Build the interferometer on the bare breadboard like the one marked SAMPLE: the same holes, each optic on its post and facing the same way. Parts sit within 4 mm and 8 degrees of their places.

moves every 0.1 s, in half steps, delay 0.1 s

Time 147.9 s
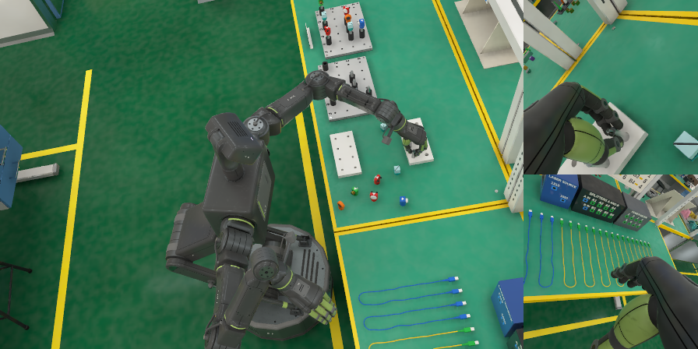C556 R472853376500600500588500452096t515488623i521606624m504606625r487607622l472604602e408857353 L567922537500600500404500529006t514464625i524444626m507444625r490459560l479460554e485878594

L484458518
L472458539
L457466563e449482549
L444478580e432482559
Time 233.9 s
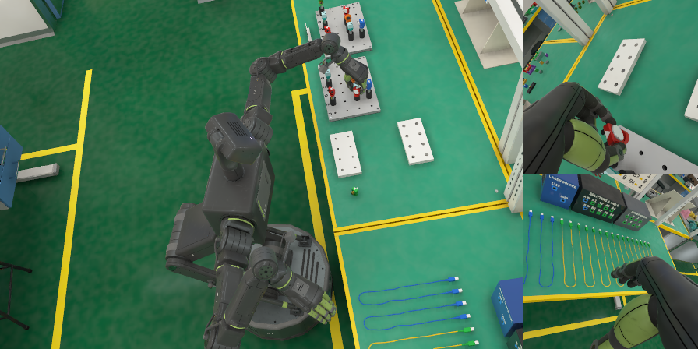C556 R472853376500600500588500452096t515488623i521606624m504606625r487607622l472604602e408857353 L521897604500600499416500554013t515474624i516436625m506455563r490458556l478458551e433877619

R501500498 L496484601503508500500
L497488602501510498500
L498494605502510501500
L496510596502508501500
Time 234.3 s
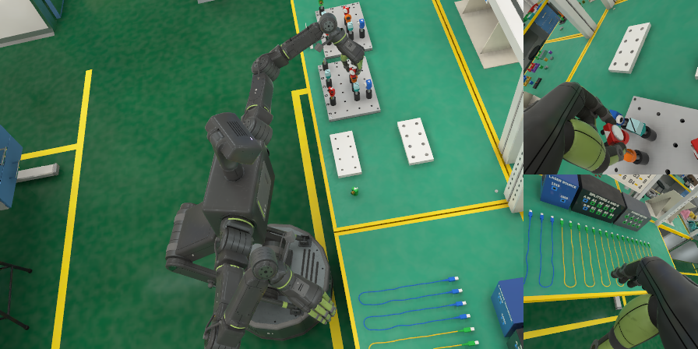C556 R472853376500600500588500452096t515488623i521606624m504606625r487607622l472604602e408857353 L519895627500600499420501559013t515474624i516436625m506455563r490458556l478458551e438873619

L498534578502506501500
L499546552503504500500
L501542526503502500500
L502526507
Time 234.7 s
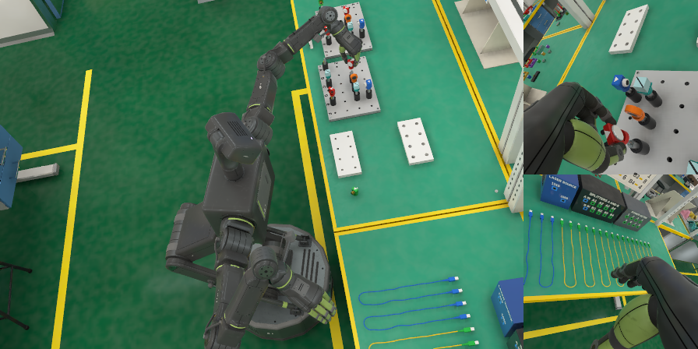C556 R472853376500600500588500452096t515488623i521606624m504606625r487607622l472604602e408857353 L519904640500600499422500562013t515474624i516436625m506455563r490458556l478458551e442871618

L503510500
hold
L500498497
hold
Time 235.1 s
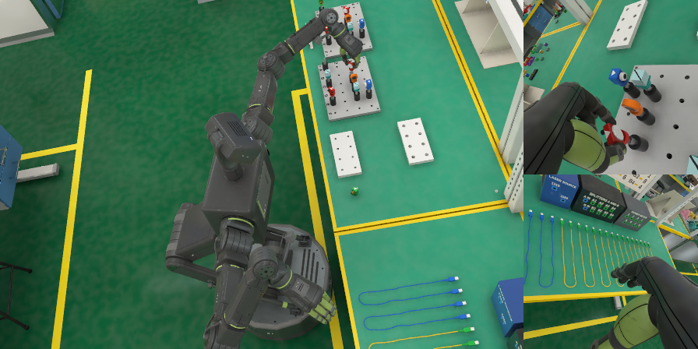C556 R472853376500600500588500452096t515488623i521606624m504606625r487607622l472604602e408857353 L519906640500600500422500562013t515474624i516436625m506455563r490458556l478458551e442871618

hold
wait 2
L501496496
L502496494
hold
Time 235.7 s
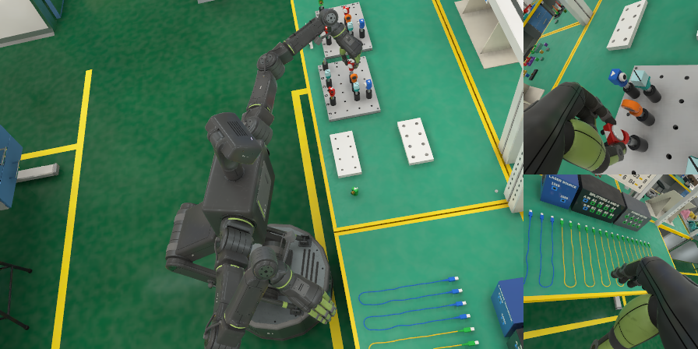C556 R472853376500600500588500452096t515488623i521606624m504606625r487607622l472604602e408857353 L519905639500600500422500562013t515474624i516436625m506455563r490458556l478458551e441871618

hold
L502504501500502500500
L499510504500504500500
L500516503
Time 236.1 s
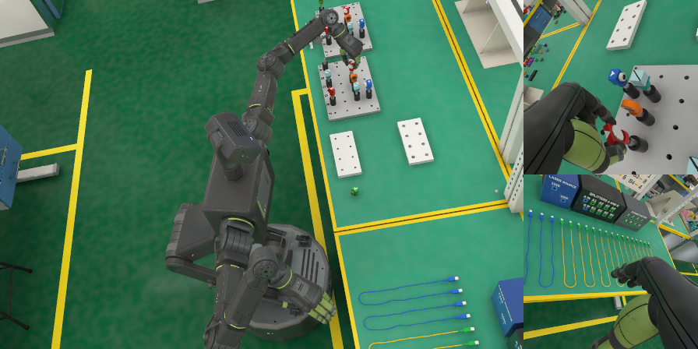C556 R472853376500600500588500452096t515488623i521606624m504606625r487607622l472604602e408857353 L519906640500600500422500563013t515474624i516436625m506455563r490458556l478458551e442871618

L501516498
L500508497
L498502499
hold
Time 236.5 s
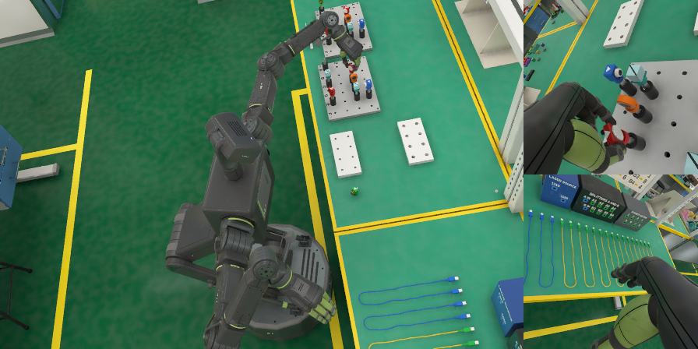C556 R472853376500600500588500452096t515488623i521606624m504606625r487607622l472604602e408857353 L519909640500600500423500563013t515474624i516436625m506455563r490458556l478458551e441871618

L501498498
hold
L501502498
L502506497500502500500
hold
L501500498
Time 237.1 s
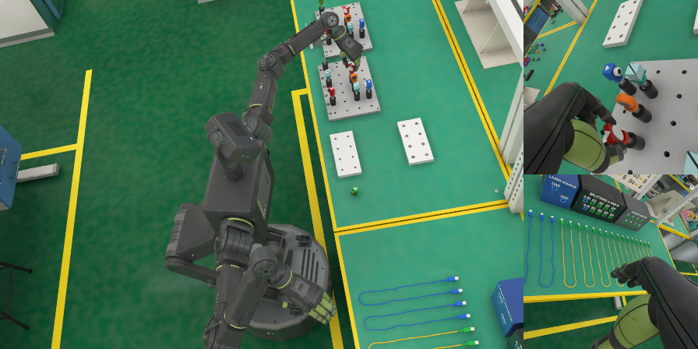C556 R472853376500600500588500452096t515488623i521606624m504606625r487607622l472604602e408857353 L519910640500600500423500564013t515474624i516436625m506455563r490458556l478458551e442871618

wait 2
Lt501490498i501509498r500499500
Lt500496499i500503499
Lt500501500i500499500r500501500
L500500500t500503500i500497500r500501500
Lt500505500i500495500
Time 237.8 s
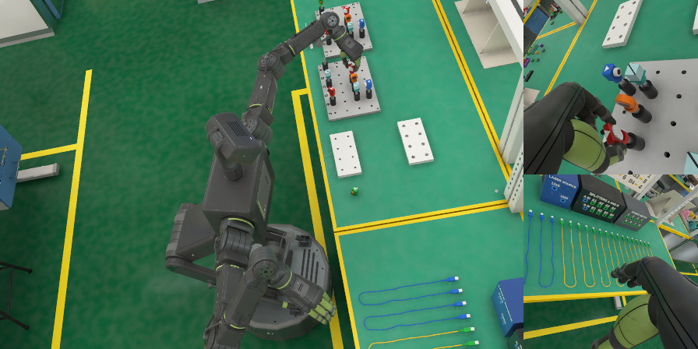C556 R472853376500600500588500452096t515488623i521606624m504606625r487607622l472604602e408857353 L519910640500600500423500564015t515475624i515434625m506455563r490458556l478458551e442871618

Lt500508500i500491500m500501505r500500503l500501501
Lt500505500i500493500m500500506r500501504l501502505
Lt500502500m500500506r500501507l500501504
L501494498m500500506l500501503
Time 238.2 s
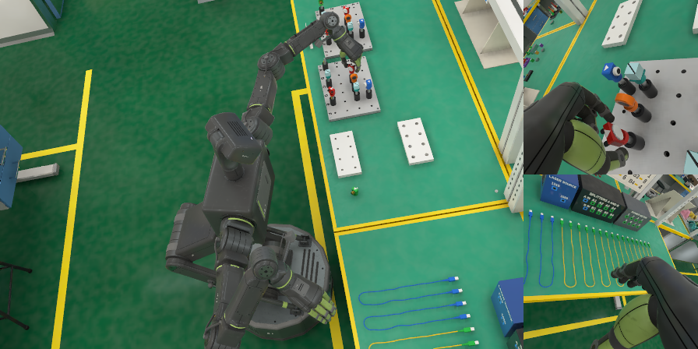C556 R472853376500600500588500452096t515488623i521606624m504606625r487607622l472604602e408857353 L519910640500600500423500564026t515481624i515426625m506455568r490459560l479460554e442871618

L501476498m500501505r500500504l500500502
L501458491
L498448466r500500502l500500502
L493448438m500500501
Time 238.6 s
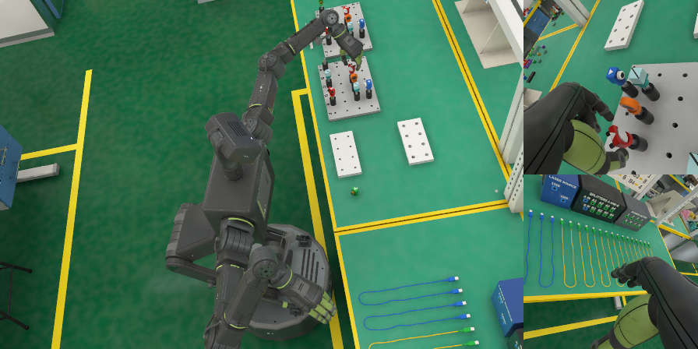C556 R472853376500600500588500452096t515488623i521606624m504606625r487607622l472604602e408857353 L519904639500600500423500564025t515481624i515425625m506456573r490459565l478460557e441871618

L493468415500502500500l500500502
L493492401
L492506395499504502500l501500501
L494514394l501501501e473522500
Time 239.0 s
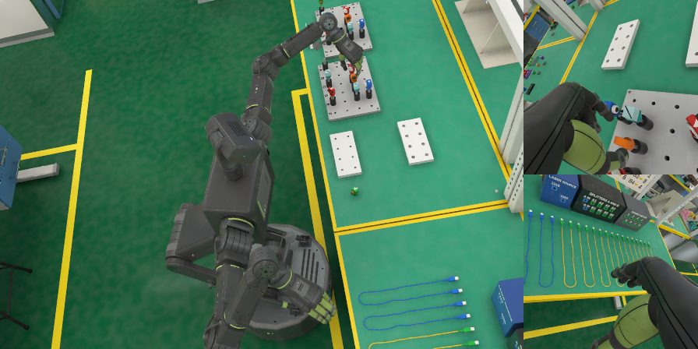C556 R472853376500600500588500452096t515488623i521606624m504606625r487607622l472604602e408857353 L518899620500600500424500565025t515481624i515425625m506456574r490460566l478460559e433875619

L495516395
L494516396498502499500
L491518397500504500500
L492518395
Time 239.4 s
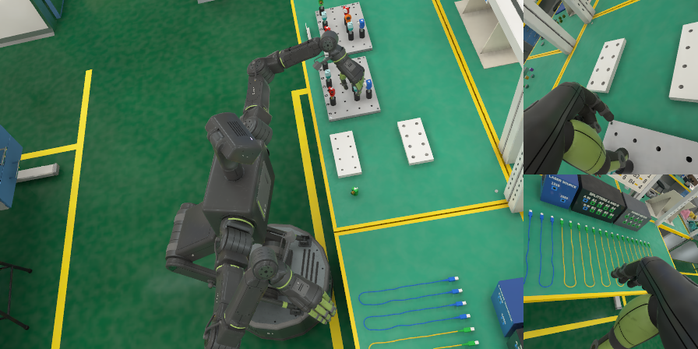C556 R472853376500600500588500452096t515488623i521606624m504606625r487607622l472604602e408857353 L516903597500600501425500566025t515481624i515425625m506456574r490460566l479461560e429878619

L492516395497502500500
L492514395497504500500
L492514395
L492514395
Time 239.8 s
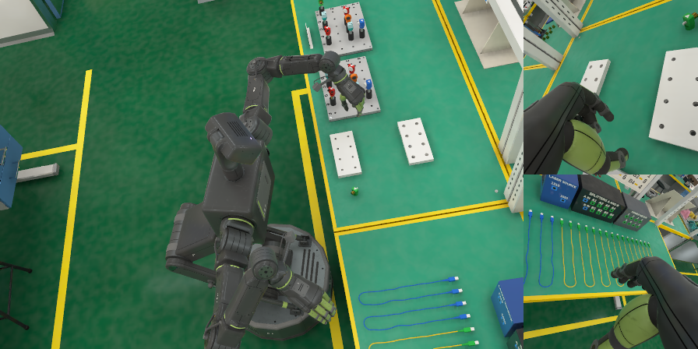C556 R472853376500600500588500452096t515488623i521606624m504606625r487607622l472604602e408857353 L514906577500600500427500568025t515481624i515425625m506456574r490460566l479461560e431876619

L494514396498502499500
L493514398498504499500
L493514398
L493514398500502500500
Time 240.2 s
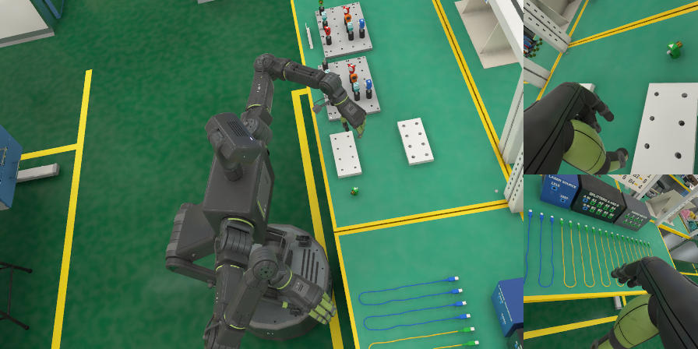C556 R472853376500600500588500452096t515488623i521606624m504606625r487607622l472604602e408857353 L513910551500600500428500570025t515481624i515425625m506456574r490460566l479461560e443871618

L491514397e574470477
L492512400498502499500e580464469
L493512401498504499500e584464463
L492516402e588464451
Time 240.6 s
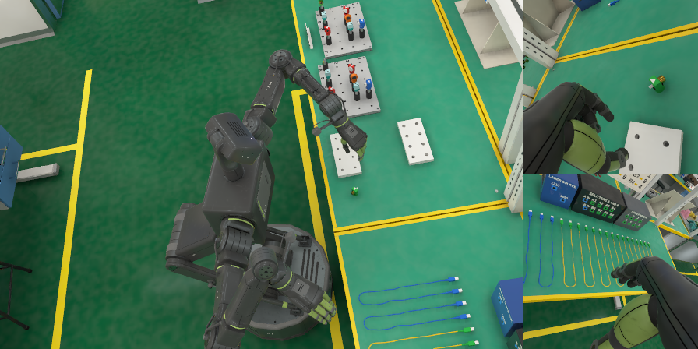C556 R472853376500600500588500452096t515488623i521606624m504606625r487607622l472604602e408857353 L511913528500600500429500571025t515481624i515425625m506456574r490460566l479461560e461863611

L493520408499502502500e586474447
L493522418e579486443
L494524441e556494457
L496524468498500499500
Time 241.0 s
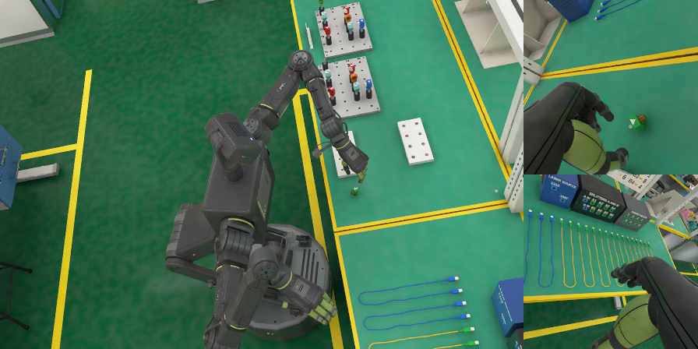C556 R472853376500600500588500452096t515488623i521606624m504606625r487607622l472604602e408857353 L510917510499600500431499572025t515481624i515425625m506456574r490460566l479461560e475859602

L497514488
L498504499
hold
hold
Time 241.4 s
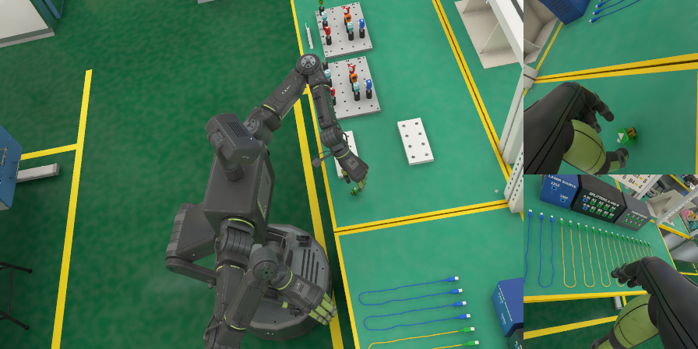C556 R472853376500600500588500452096t515488623i521606624m504606625r487607622l472604602e408857353 L509921506500600500431500572025t515481624i515425625m506456574r490460566l479461560e479860598

hold
hold
hold
L499500504
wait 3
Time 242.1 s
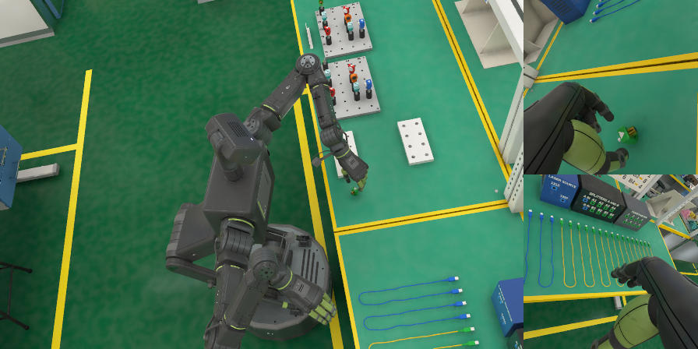C556 R472853376500600500588500452096t515488623i521606624m504606625r487607622l472604602e408857353 L509921506500600500431500572025t515481624i515425625m506456574r490460566l479461560e479860599

L501514498500496500500t500499500i500501500
L502530494500490500500t500494499i500506499m500500499r500500499l500500498
L501534496t500499500i500501500m500501500r499500500l500500499
L500528500t500494499i500506499m500500499r500500499
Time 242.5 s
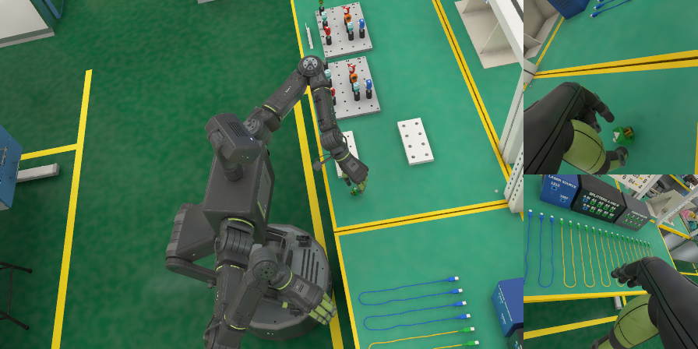C556 R472853376500600500588500452096t515488623i521606624m504606625r487607622l472604602e408857353 L509926505500600500428500569020t515478623i515428625m506457574r490460565l479461559e481863597

L500514500t500500501i500500501m500500501r500500501l500500501
Lt500494499i500506499m500500499r500500499l500499499
Lt500500501i500501500m500500501r500500501l500500501
L499500502t500502500i500498500
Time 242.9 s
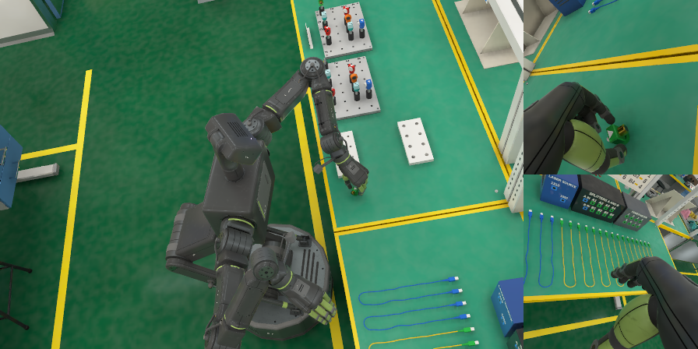C556 R472853376500600500588500452096t515488623i521606624m504606625r487607622l472604602e408857353 L509928505500600500427500569015t515474623i516432625m506457573r490460565l478461559e482864597

Lt500504501
Lt500496501i500504501
Lt500489500i500510500
Lt500489500i500511500
